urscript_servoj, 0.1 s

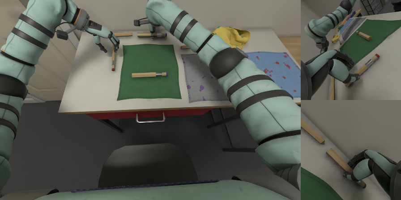R joints 85 23 -47 60 58 -88 76, 726 -50 864, 7 -1 -100, 100 -4 7, 14, tips 13 25 104, 18 52 105, 3 52 105. L joints 71 46 -31 79 127 -101 -17, 589 141 895, 0 -7 -100, -5 100 -7, 30, tips 13 -18 104, 18 -60 105, 3 -60 105. Torso joints 155. Base. Head -3 52. Camera 192 -4 1242, 41 -4 -91, -6 -100 2
servoj([1.4879, 0.4005, -0.8137, 1.0472, 1.0043, -1.5331, 1.3253]) # right
rq_move(212) # right
set_thumb([0.013, 0.025, 0.104]) # right
set_index([0.018, 0.052, 0.105]) # right
set_middle([0.003, 0.052, 0.105]) # right
servoj([1.2344, 0.8043, -0.5380, 1.3870, 2.2201, -1.7640, -0.2988]) # left
rq_move(161) # left
set_thumb([0.013, -0.018, 0.104]) # left
set_index([0.018, -0.060, 0.105]) # left
set_middle([0.003, -0.060, 0.105]) # left
set_torso([0.155])
set_base([0.000, 0.000, 0.0000])
set_head([-0.0581, 0.9022])

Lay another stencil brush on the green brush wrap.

servoj([1.4951, 0.4040, -0.8057, 1.0603, 1.0167, -1.5574, 1.3335]) # right
rq_move(253) # right
set_thumb([0.013, 0.032, 0.102]) # right
set_index([0.018, 0.047, 0.103]) # right
set_middle([0.004, 0.049, 0.104]) # right
rq_move(160) # left
set_base([0.000, 0.000, 0.0005])
